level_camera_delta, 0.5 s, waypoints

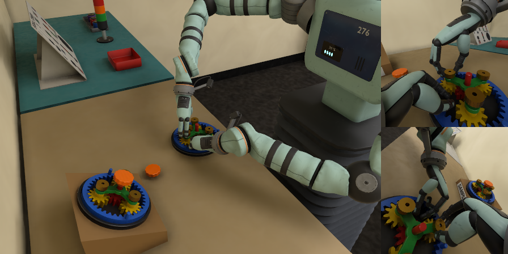R -16 567 741, 0 100 1, -14 1 -99, 16, tips 10 25 104, 17 56 105, 3 52 103. L 26 603 722, -6 73 69, 100 1 8, 0, tips 14 -31 104, 13 -49 105, 5 -37 63. Base. Camera 620, 0 60 80, 100 0 0

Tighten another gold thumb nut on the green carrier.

R499500500500504500484t504503500i499498499m500497499 L500510500499500499511t488508501i497491502m500500500 B500500500
